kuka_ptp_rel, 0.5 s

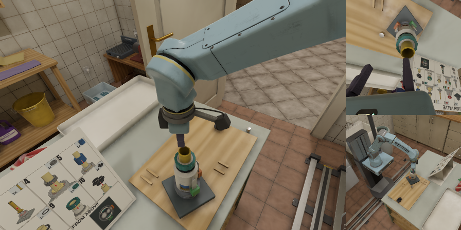R joints -1 31 13 90 -26 71 -37, 590 92 257, 0 1 -100, -54 84 1, 72. Torso joints 555. Camera 411 306 603, 50 -54 -68, -79 -61 -9

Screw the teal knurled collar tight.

PTP_REL {A1 1.32, A2 -3.31, A3 4.93, A4 5.95, A5 -1.73, A6 -2.50, A7 -14.18}
